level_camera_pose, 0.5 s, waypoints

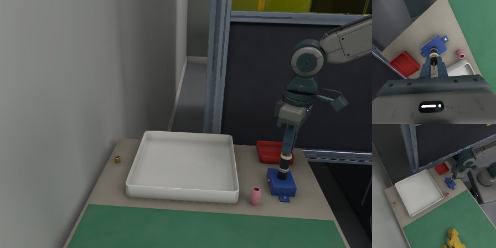R 264 398 648, -1 100 0, -56 0 -83, 15. Camera 523, 1 46 89, 100 -2 0
R566599412499600500444500417015

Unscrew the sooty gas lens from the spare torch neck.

R566599412499600500434500425030
